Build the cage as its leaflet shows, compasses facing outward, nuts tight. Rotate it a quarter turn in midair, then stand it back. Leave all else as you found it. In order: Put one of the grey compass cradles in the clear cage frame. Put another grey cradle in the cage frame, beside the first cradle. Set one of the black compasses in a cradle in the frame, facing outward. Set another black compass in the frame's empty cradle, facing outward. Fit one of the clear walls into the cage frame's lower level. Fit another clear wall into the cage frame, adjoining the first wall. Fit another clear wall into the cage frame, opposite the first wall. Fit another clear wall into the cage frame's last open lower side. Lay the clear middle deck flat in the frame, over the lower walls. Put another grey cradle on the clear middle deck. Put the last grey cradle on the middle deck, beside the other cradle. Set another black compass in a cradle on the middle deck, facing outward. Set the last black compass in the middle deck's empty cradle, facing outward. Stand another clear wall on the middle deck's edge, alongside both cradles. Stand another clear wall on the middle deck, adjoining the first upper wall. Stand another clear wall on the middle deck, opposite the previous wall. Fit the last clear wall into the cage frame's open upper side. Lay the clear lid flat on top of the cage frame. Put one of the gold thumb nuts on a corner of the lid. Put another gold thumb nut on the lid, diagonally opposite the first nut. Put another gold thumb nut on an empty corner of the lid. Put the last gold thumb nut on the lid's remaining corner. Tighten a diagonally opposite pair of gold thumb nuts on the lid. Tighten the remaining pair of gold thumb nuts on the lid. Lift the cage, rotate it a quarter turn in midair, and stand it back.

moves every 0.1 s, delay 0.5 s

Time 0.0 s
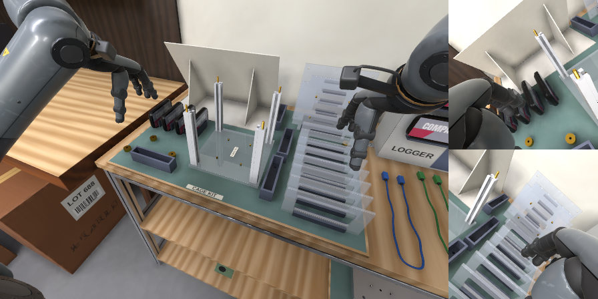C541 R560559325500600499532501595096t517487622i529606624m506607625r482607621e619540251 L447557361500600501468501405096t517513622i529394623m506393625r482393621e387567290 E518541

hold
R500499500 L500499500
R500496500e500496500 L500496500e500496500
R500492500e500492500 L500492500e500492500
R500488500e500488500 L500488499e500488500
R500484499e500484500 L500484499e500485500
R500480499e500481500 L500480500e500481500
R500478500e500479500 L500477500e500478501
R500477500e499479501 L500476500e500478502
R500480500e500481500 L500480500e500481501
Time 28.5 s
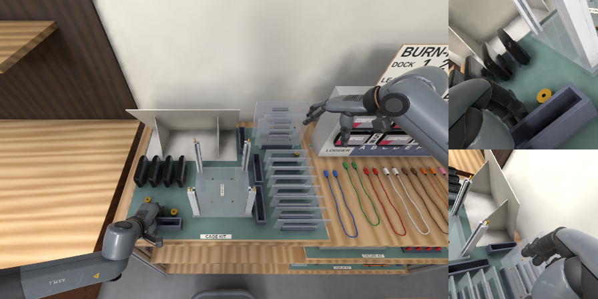C551 R572605351500600500436500577096t517487622i529606623m506607625r482607621e620575252 L438682315500600501495501400050t517487623i527421625m506420625r484420621e378581247 E499552

Lt500496500i499506500m500505500r500505500
Lt500496500i500503500m500505500r500505500
Lt500496500i500500499m500505500r500505500
Lt500501500m500505500r500505500
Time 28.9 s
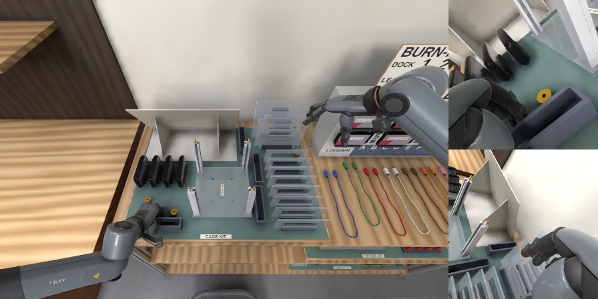C551 R572605351500600500436500577096t517487622i529606623m506607625r482607621e620575252 L438682315500600501495501400040t517482623i526426625m506425625r485425621e378581247 E499552

Lt501494499i499506499m500501499r500505500
Lt501485497i499510499m500503499r500502499
Lt502478495i499512498m500504498r500502499
Li499511497r500503499
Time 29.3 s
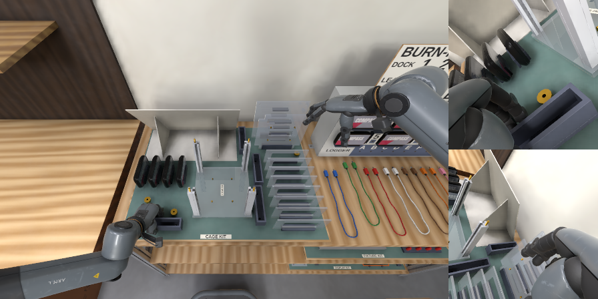C551 R572605351500600500436500577096t517487622i529606623m506607625r482607621e620575252 L438681315500600501495501400032t517479624i526430625m506431625r485431621e378581247 E499552

Lt502479495i499513497m500506498r500502499
hold
hold
Lm500505498
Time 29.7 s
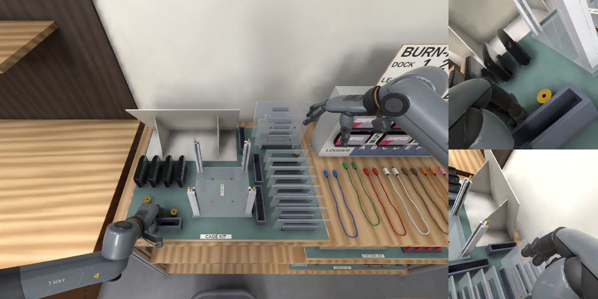C551 R572605351500600500436500577096t517487622i529606623m506607625r482607621e620575252 L438681315500600501495501400029t517478624i525432625m506432625r486434621e378581247 E499552

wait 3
L500489500
L500476500e492482504
L500464503500502500500
L501456505500506500500
L503451509500511500500
L504450514500516500500
L505450517499520500500
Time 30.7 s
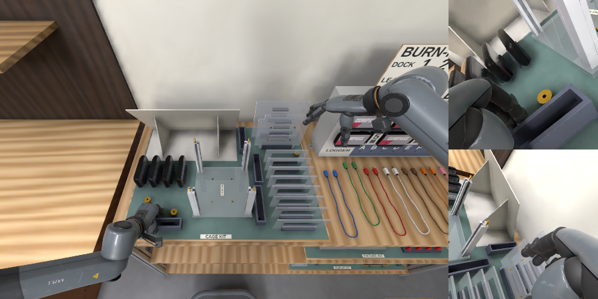C551 R572605351500600500436500577096t517487622i529606623m506607625r482607621e620575252 L438680315500600501495501400029t517478624i525433625m506433624r486434620e378580247 E499552

L506451518499522500500t501479494r500501500
L507453519500522500500
L509455520500523500500
L513460520500524501500
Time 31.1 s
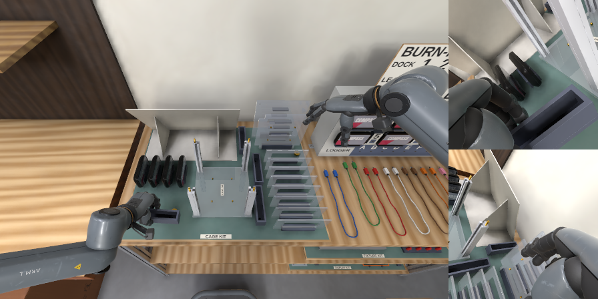C551 R572605351500600500436500577096t517487622i529606623m506607625r482607621e620575252 L439661317500600501486501401029t517478624i525433625m506433624r486434620e373566249 E499552

L516466520500524501500
L521475520499524500500
L526481521499524500500e510493533
L531489521500524500500e514498539
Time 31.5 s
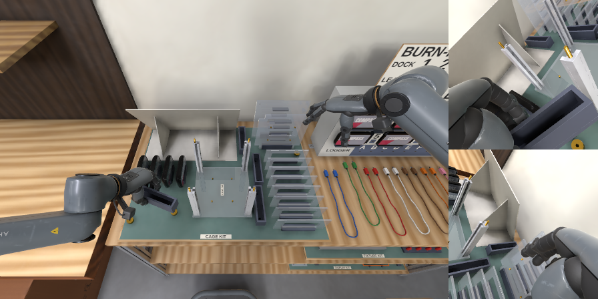C551 R572605351500600500436500577096t517487622i529606623m506607625r482607621e620575252 L442640324500600501456501410029t516478623i525433625m506433624r486433621e371548252 E499552

L535496520500524500500e517506542
L539504520499524501500t503479495i499513496m500505499e523513547
L542509520500524500500
L543514519500524500500
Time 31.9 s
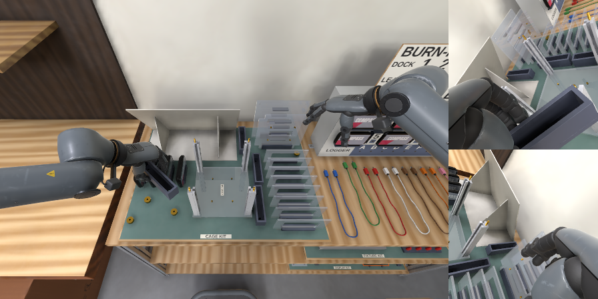C551 R572605351500600500436500577096t517487622i529606623m506607625r482607621e620575252 L449625334500600501427500432029t516478623i525433625m506432624r486433621e374539260 E499552

L541520518500522500500
L535529515501518500500
L526538511501514500500
L516543507500509500500e526528515
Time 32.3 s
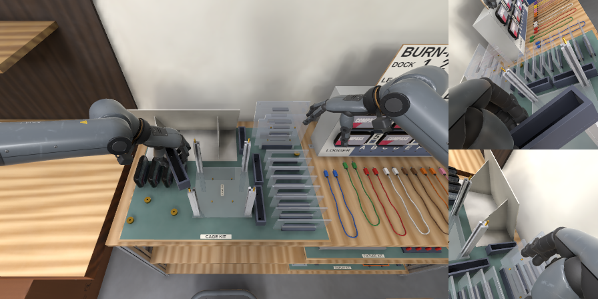C551 R572605351500600500436500577096t517487622i529606623m506607625r482607621e620575252 L464623342499600500407500462029t516478623i525433625m506432625r486433621e382541279 E499552

L507546503500504499500e520526508
L502547501501502499500e515527502
L499548500e514527500
L499546500
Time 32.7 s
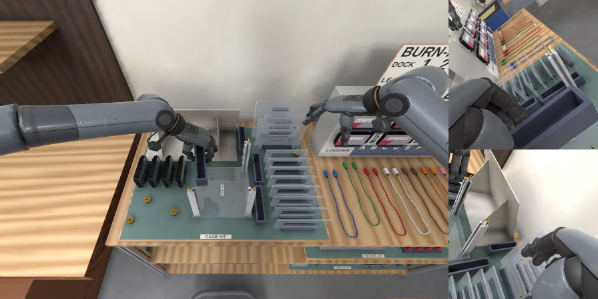C551 R572606351500600500436500577096t517487622i529606623m506607625r482607621e620575252 L482632350500600500400500494029t516478623i525433625m506432625r486433621e396553296 E499552

L500543499
L500534500
L500523500
L500511500
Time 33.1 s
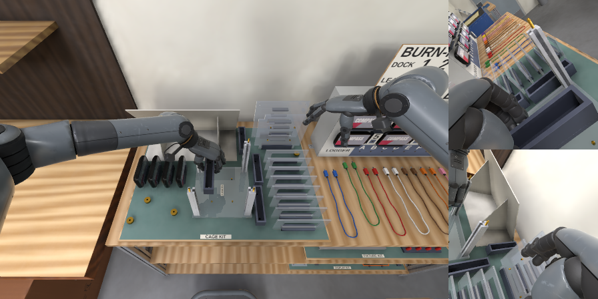C551 R572606351500600500436500577096t517487622i529606623m506607625r482607621e620575252 L487653352500600500400500504029t516478623i525433625m506432625r486433621e407565300 E499552

hold
L499499500
Lt504479495
L500500500
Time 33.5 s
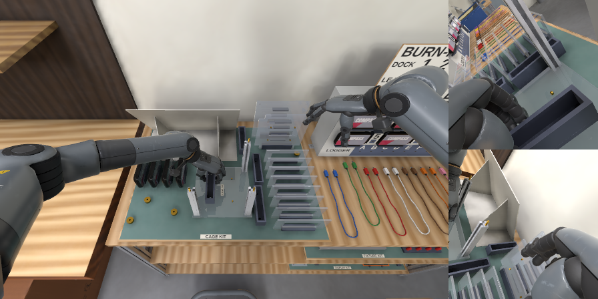C551 R572605351500600500436500577096t517487622i529606623m506607625r482607621e620575252 L486671352500600500400500503029t516478623i525433625m506432625r486433621e413576299 E499552

L501503501499499500500
L502505501497499499500
L502504501
L501501500499500499500
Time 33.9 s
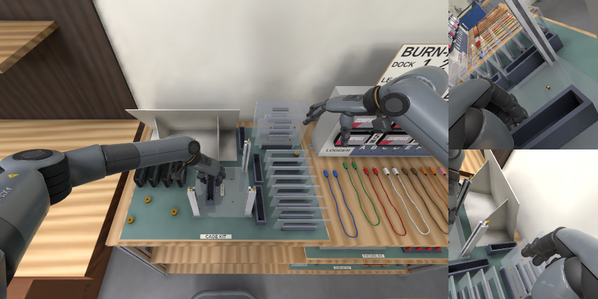C551 R572605351500600500436500577096t517487622i529606623m506607625r482607621e620575252 L487674352500600501400500503029t516478623i525433625m506432625r486433621e415578299 E499552

hold
hold
L500501500500501500500
L500504500500502500500
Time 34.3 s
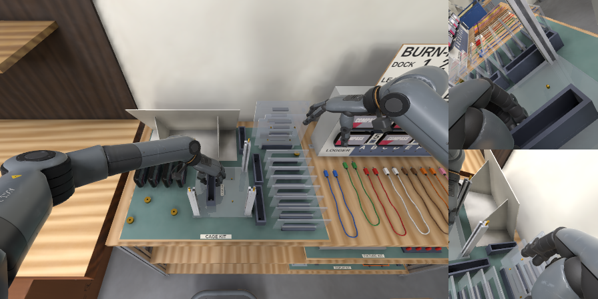C551 R572605351500600500436500577096t517487622i529606623m506607625r482607621e620575252 L487675353501600499400501502029t517478623i525432625m506433625r486433621e416580299 E499552

L501507499
L501508499499501500500
hold
L500501500500500500500
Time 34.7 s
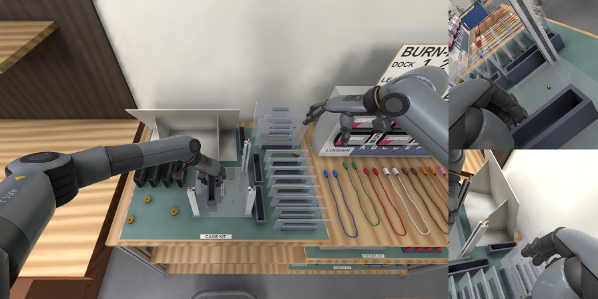C551 R572605351500600500436500577096t517487622i529606623m506607625r482607621e620575252 L487676353502600498400502502029t517478623i525432625m506433625r486433621e417580299 E499552

hold
hold
Lt502485497i499511497m500504499r500501500
Lt500495499i500504499m500501499
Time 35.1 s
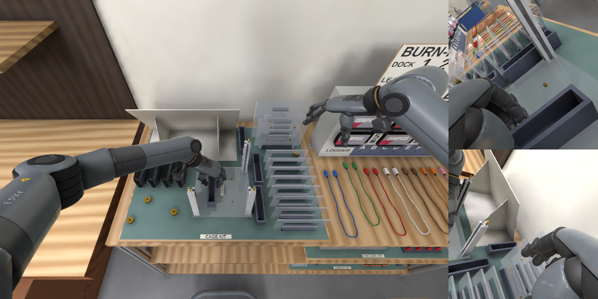C551 R572605351500600500436500577096t517487622i529606623m506607625r482607621e620575252 L487679352502600497400502505029t517478623i525432625m506433625r486433621e419582299 E499552

Lt500501500i500499500m500499500r500499500
Lt500501500i500498500m500498500r500498500
Lt500501500i500498500m500498500r500497500
Lt500502500i500498500m500497500r500497500
Lt500505500i501494500m500494500r499493500
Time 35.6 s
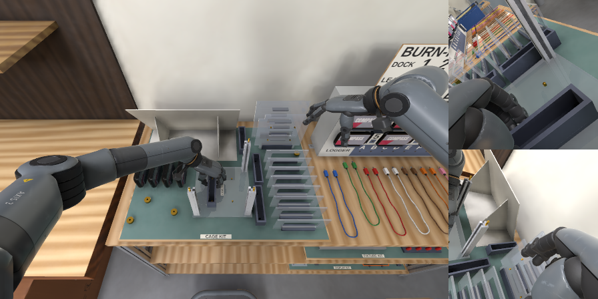C551 R572605351500600500436500577096t517487622i529606623m506607625r482607621e620575252 L487679353502600497400502505030t517479624i525432625m506432625r486433621e419583299 E499552

Lt500508500i501490500m500490500r499490500
Lt500505500
hold
Lr500498500
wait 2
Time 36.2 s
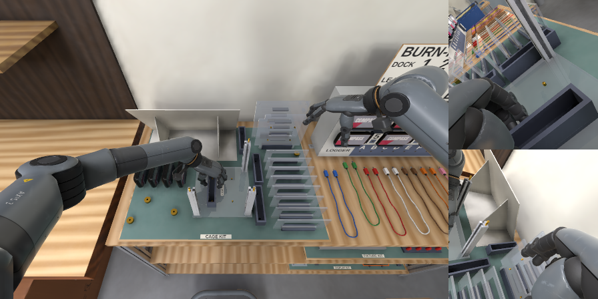C551 R572605351500600500436500577096t517487622i529606623m506607625r482607621e620575252 L487679353502600497400502505040t517483624i526426625m506426625r485427621e419583299 E499552

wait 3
R499500499t500502501i500498501m500497500r500497500 L500498500
R494504498500497500500t500504501m500499500 L499489499e494491503
R488509496500493500500t500511503i500494502m500497501r500495500 L499477499e487483504
R485511495500491500500t500502501i500497501m500496500 L499464500e482477504
R485511494500491500500t500507501i500496501m500499500r500495500 L499455500e479473503
R485510494500492500500t500516502i499492502m500497500 L499449500e480469503
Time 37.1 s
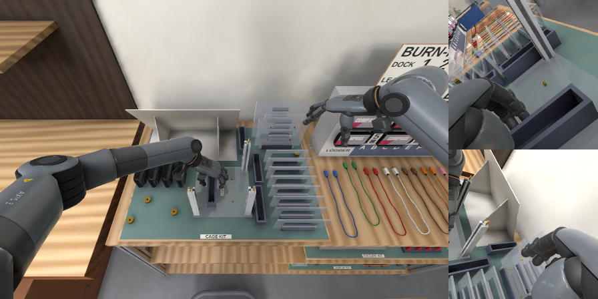C551 R572605351500600500436500577096t517487622i529606623m506607625r482607621e620575252 L487679353502600497400502505051t517487624i527420625m506420625r484420621e419583299 E499552

R484511494500491500500t500503500i500498500m500496500r500496500 L499447500
R485511495500491500500t500499499i500502499r500495500 L494448499
R485512495500491500500i500501498m500494500r500495500 L487451499499499500500
R485512495500491500500t500500499i500497498r500495500 L477460498500497500500
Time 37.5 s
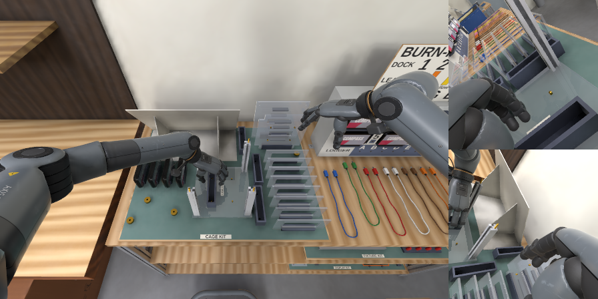C551 R568609350500600500430500571091t517495624i529601625m506603625r482602621e619576253 L487669352502600498400502505051t517487624i527420625m506420625r484420621e414576300 E499552

R484511495500491500500t500502500m500494500r500495500 L469471498500496500500e476480485
R484511494500492500500t500503500i499494499r500495500 L471484498e481486486
R484511494500492500500t500506500i500496500m500494500r500495500 L478493499500498500500e488493490
R486511495500491500500t500509500i500497500m500495500r500495500 L484498499e491496492
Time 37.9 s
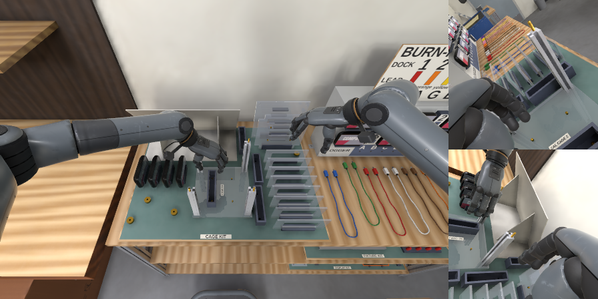C551 R561613347500600500421500562079t517501625i528594627m506599625r483596621e618579255 L486647352502600498400502505051t517487624i527420625m506420625r484420621e405563300 E499552

R486511495500491500500t500505500i500497500m500493500r500495500 L485499499500498500500e492495493
R485512495500491500500t500503500i500497500r500495500 L477499498500497500500
R485511494500491500500t500505500i499494500m500493500r500495500 L466498498500497501500
R484510494500491500500t500508500i500496500r500495500 L456498497500496501500
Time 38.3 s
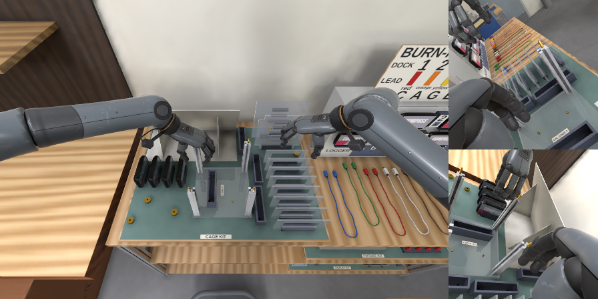C551 R555619345500600500414500550073t517502624i527590625m506593625r484590621e616581257 L475634352502600498400502500051t517487624i527420625m506420625r484420621e395555294 E499552

R484510494500492500500t500505500i499495500m500495500r500495500 L452497496500495500500
R486511495500492500500t500503500i500495500m500495500r500495500 L457497496500496500500
R488510496500493500500t500503500i500495500m500495500r500495500 L466498497500497500500
R491508497500494500500t500503500i499494500m500494500r500495500 L478499499500498501500e494493491
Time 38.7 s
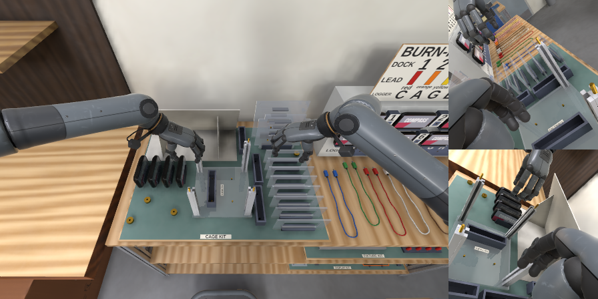C551 R548624343500600500408500538060t517509624i527585625m506585625r484583621e614584259 L466632351502600499400502497051t517487624i527420625m506420625r484420621e390552290 E499552

R492507497500495500500t500504500i499494500m500494500r500495500 L484499500500498501500e496493494
R491508497500494501500t500504500i499494500m500494500r500496500 L483499500500498500500
R489510496500494500500t500505500i499493500m500494500r500495500 L478500498500498500500
R487513495501493500500t499505500m500495500r500495500 L469503497501497501500
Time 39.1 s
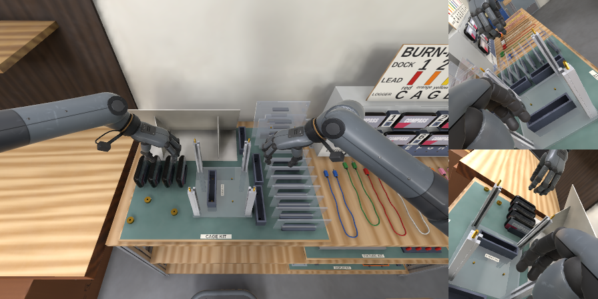C551 R542628341501600500403501526047t517515624i526579625m506579625r485577621e612586262 L448631350501600500400501491051t517487624i527420625m506420625r484420621e383549281 E499552

R485516494501492500500t499506500i499494500m500494500r500495500 L465508496501497500500
R485522494500491500500t500506500r500495500 L475514498500498500500
R486528495500492500500t500506500i500496500m500495500r500495500 L490518500
R489537497500494500500t500506500 L500513501
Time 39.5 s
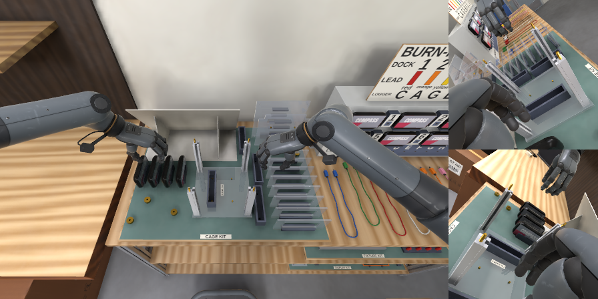C551 R537632339500600500401500517035t517519624i526571625m506571625r485571621e609588264 L438631349501600500401501488051t517487624i527420625m506420625r484420621e380547276 E499552

R493544499500495500500t501508498i500494498m500497499 L502505500
R497546499t500503499i500499499m500500499
R499544498
R500535498i500502501
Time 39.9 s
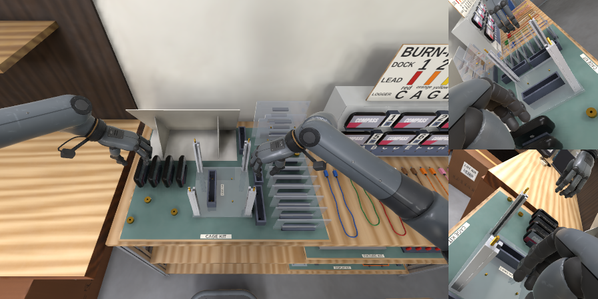C551 R532639337500600500400500505022t517526624i525564625m506564625r486565621e606591267 L426634349501600501401501484051t517487624i527420625m506420625r484420621e378547273 E499552

R500524499
R500513500
hold
hold
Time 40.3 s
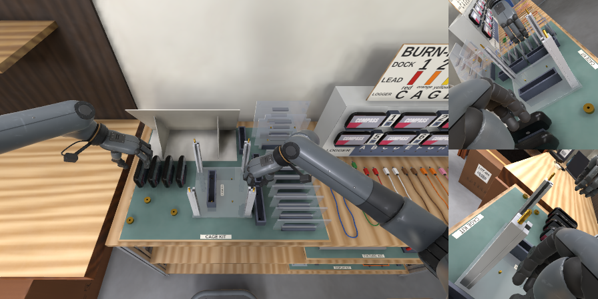C551 R528657336500600500400500497010t517534623i525559624m506561624r486561621e600596267 L426637348500600501401500484051t517487624i527420625m506420625r484420621e378549273 E499552

hold
hold
hold
R501506499499500500500
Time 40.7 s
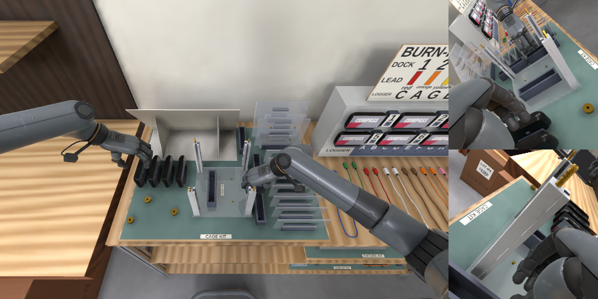C551 R528669336500600500400500498012t517533623i525561625m506562624r486561621e597600267 L426637348500600501401500484051t517487624i527420625m506420625r484420621e378549273 E499552

R502513498
R502518497499500500500
R502518497
R501516498
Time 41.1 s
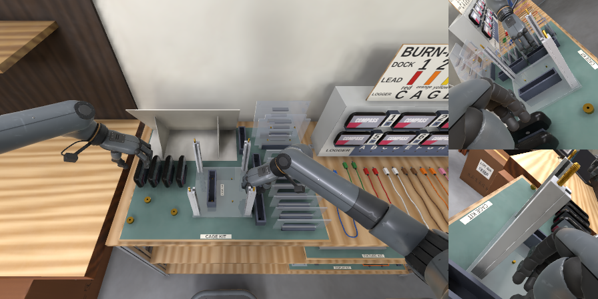C551 R528669336500600500400500498012t517532623i525561625m506562624r486561621e597600267 L426637348500600501401500484051t517487624i527420625m506420625r484420621e378549273 E499552

R500513499
R500507500
R500502500
hold
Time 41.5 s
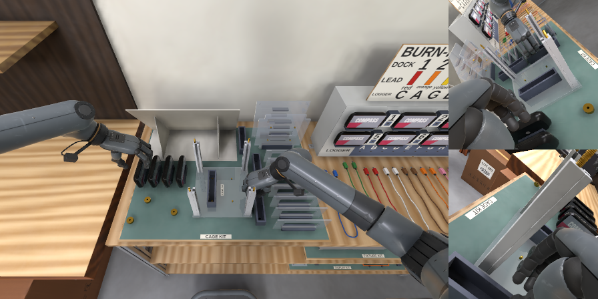C551 R529675335500600499400500498012t517532623i525561625m506562624r486561621e596601266 L426637348500600501401500484051t517487624i527420625m506420625r484420621e378549273 E499552

Rt500501501i500496500m500498501r500497500
Rt500503501i499494500m500496501r500495500
Rt500504500i499494499m500495500r500495500
Rt500506500i499494500m500494500r500495500
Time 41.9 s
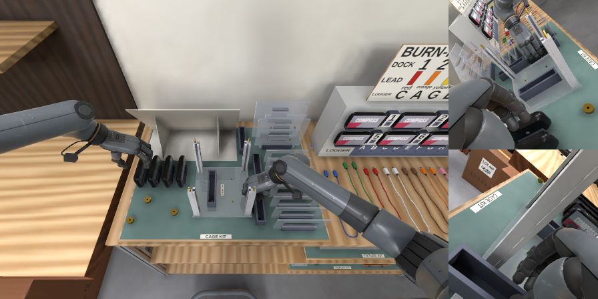C551 R529679334500600499400500498012t517533623i525561625m506562624r486561621e594602266 L426637348500600501401500484051t517487624i527420625m506420625r484420621e378549273 E499552

Rt500506500i500499500m500494500r500495500
Rt500500499m500495500r500496500
Rt501508497i500494498m500499499r500498499
Rt502516494i499490496m500497497r500497499
Rt503522492i499488495m500496497
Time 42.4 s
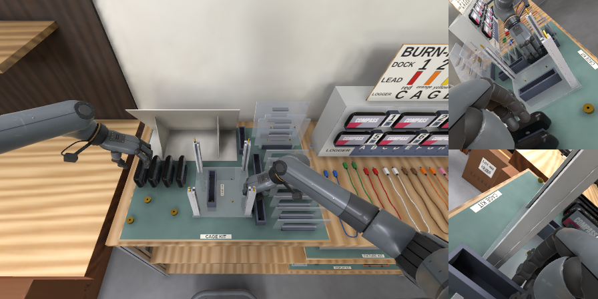C551 R529679334500600499400500498006t517535624i524556625m506558625r487557621e594602266 L426637348500600501401500484051t517487624i527420625m506420625r484420621e378549273 E499552

Rr500498499
Rr500497499
Ri499488495
hold
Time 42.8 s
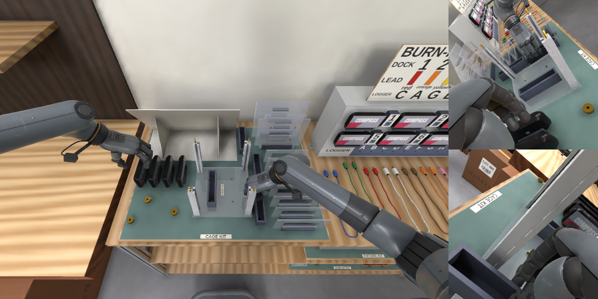C551 R529679334500600499400500498002t517535624i524555625m506554625r487553621e594602267 L426637348500600501401500484051t517487624i527420625m506420625r484420621e378549273 E499552

hold
R500490500
R500481500
R500479500
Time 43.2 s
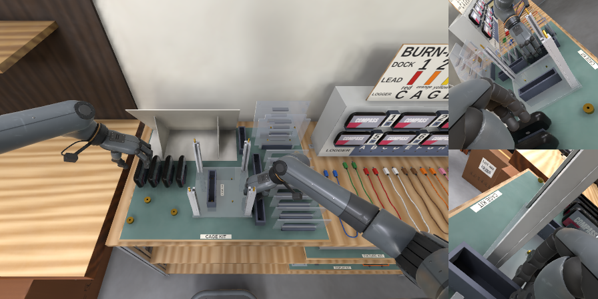C551 R529679334500600499400500498001t517537624i524554625m506554624r487553621e594602266 L426637348500600501401500484051t517487624i527420625m506420625r484420621e378549273 E499552

R500482500
R500489500
hold
hold
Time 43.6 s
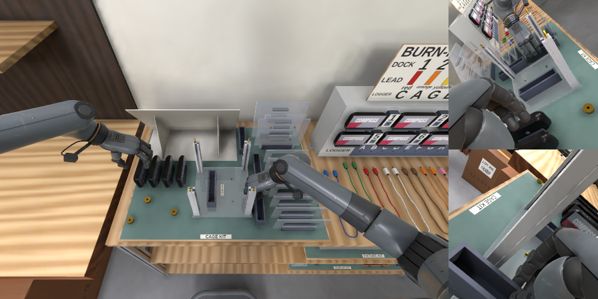C551 R529676334500600499400500498001t517537624i524554625m506554624r487553621e594602266 L426637348500600501401500484051t517487624i527420625m506420625r484420621e378549273 E499552

R500488500
R500474500
R500462500
R500453500
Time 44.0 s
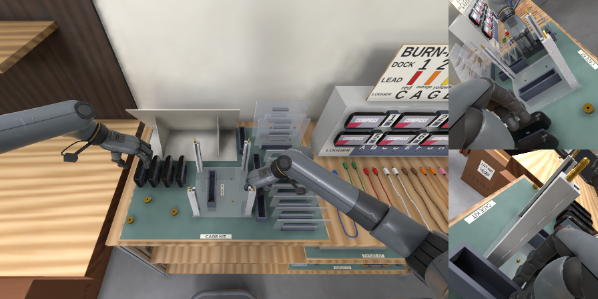C551 R529670335500600499400500498001t517537624i524554625m506554624r487553621e597600266 L426637348500600501401500484051t517487624i527420625m506420625r484420621e378549273 E499552

R500447500
R500445500
R499446501499499500500
R498446502
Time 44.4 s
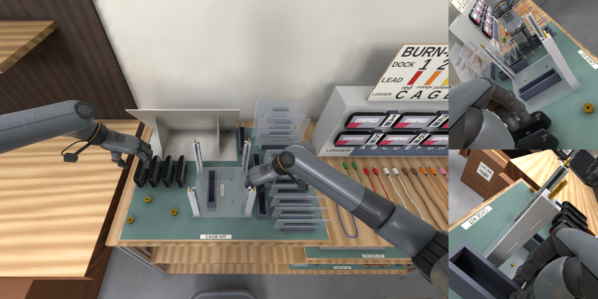C551 R529663334500600499400500498001t517537624i524554625m506554624r487553621e599598266 L426637348500600501401500484051t517487624i527420625m506420625r484420621e378549273 E499552

R494452504499500501500
R490459507499500503500
R487474508500500504500
R487490509500500503500
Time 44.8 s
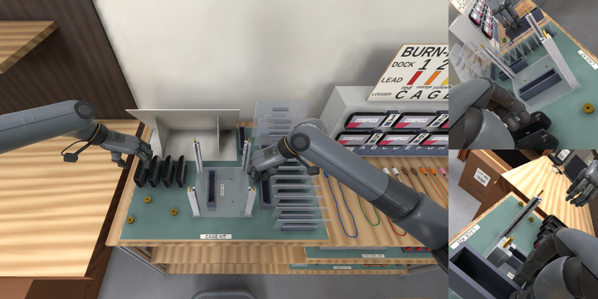C551 R529640335500600499400500498001t517537624i524554625m506554624r487553621e604592267 L426637348500600501401500484051t517487624i527420625m506420625r484420621e378549273 E499552

R487499508499500503500
R486502508500500503500
R481505512501499502500
R475506515502499501500
